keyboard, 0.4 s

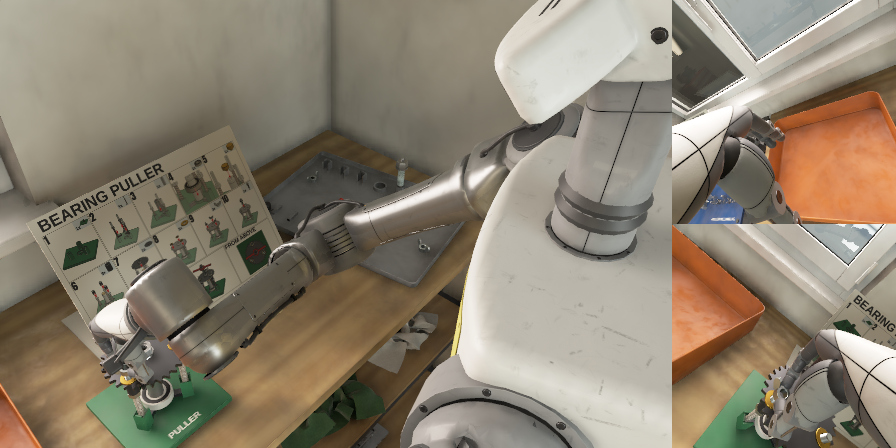R -298 700 527, -3 100 -1, -81 -2 58, 5, tips 17 37 122, 19 67 123, 7 48 69, -11 46 61. L -447 513 244, 0 100 0, 95 0 -32, 104, tips 9 10 133, 25 -112 135, 6 -113 135, -11 -113 131. Base. Camera 854, 0 63 78, 100 0 0

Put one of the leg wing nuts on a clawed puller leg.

R> a1 f6 x5 thumb 0 1 0
